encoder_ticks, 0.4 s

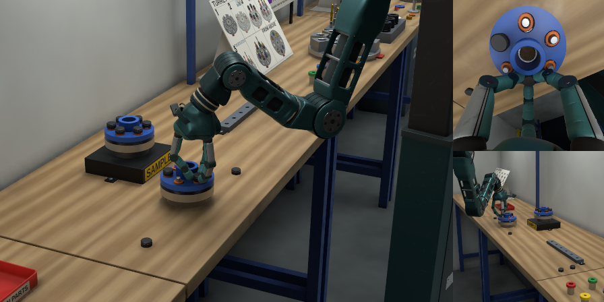R joints -63 14 114 -14 -90 -163, 288 354 79, 1 0 -100, -75 -66 0, 17, tips 0 -16 152, 15 9 152, -15 9 152. Torso joints 725. Base. Camera -645 1513 760, 55 -74 -39, -80 -60 1
1326,2206,3345,1885,1025,197,17,0,-16,152,15,9,152,-15,9,152,725,0,0,2048

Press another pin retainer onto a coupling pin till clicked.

1326,2202,3331,1885,1040,201,2,0,-4,146,1,-2,144,-2,0,145,725,0,0,2048
